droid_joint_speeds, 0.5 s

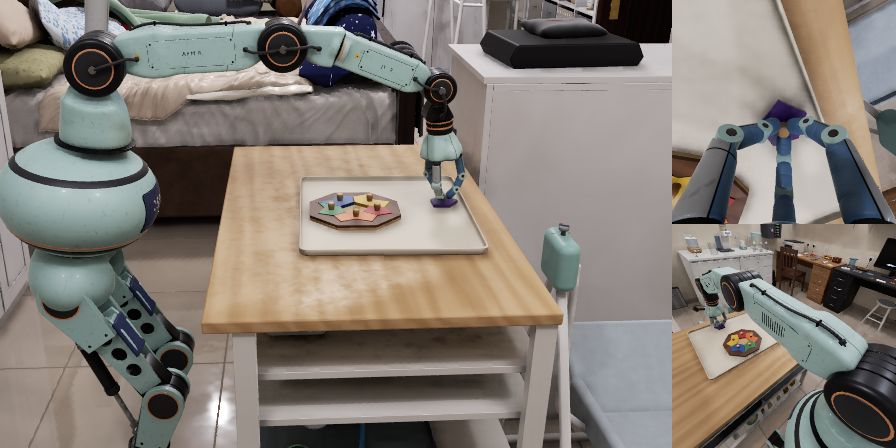R joints -3 71 33 0 61 60, 712 44 31, 12 1 -99, 55 -83 6, 9, tips 0 -13 146, 10 6 145, -11 6 145. Torso joints 275. Base. Camera 368 -1632 661, 5 92 -39, 100 -5 1

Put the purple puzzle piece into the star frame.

[0.00, -0.09, 0.05, 0.00, 0.04, 0.00, 1.00, 0.000, 0.000, 0.000, 0.000, 0.000, 0.000, 0.000, 0.000, 0.000, 0.000, 0.000, 0.000, 0.000]
